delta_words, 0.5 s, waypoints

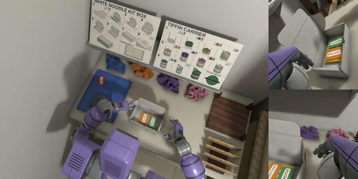R 212 1371 308, -45 86 23, 46 0 89, 96, tips 15 -10 124, 21 103 125, 4 104 125, -12 104 122. L -74 1409 447, 3 99 15, -96 7 -26, 91, tips 15 6 124, 21 -100 126, 4 -100 125, -13 -100 122. Base. Camera 2332, 0 92 39, 100 1 0

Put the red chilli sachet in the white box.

R right 0 tipaway 0t500501500i500500500m500500500r500500500 L left 89 up 1 away 130 tipaway 1 ccw 35 tipright 6 close 1t500500500i500500500m500500500r500500500 B500500500
